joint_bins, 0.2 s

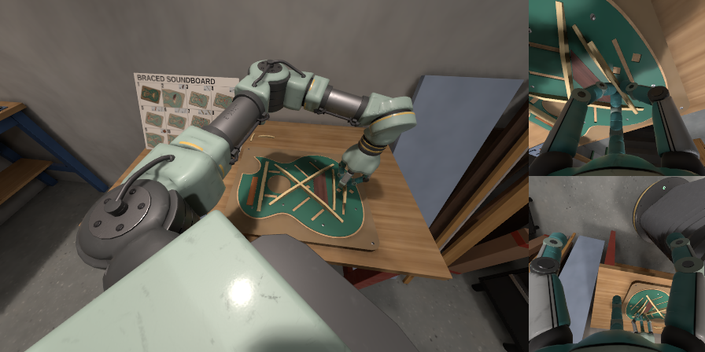R joints 123 66 -99 132 -107 119 95, 332 -302 219, 0 1 -100, -35 94 0, 142, tips 0 -82 147, 71 41 147, -71 41 147. L joints 95 26 -99 95 -120 106 -24, 509 118 80, -2 7 -100, 52 -85 -7, 5, tips 0 14 147, 7 -5 146, -7 -5 146. Torso joints 359. Base. Head 45 50. Camera 80 52 529, 45 46 -77, 71 -71 0

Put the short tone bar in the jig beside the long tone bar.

128 128 128 128 128 128 128 255 128 128 128 128 128 128 128 128 128 124 124 126 126 125 124 127 0 128 128 128 128 128 128 128 128 128 128 128 128 128 128 128
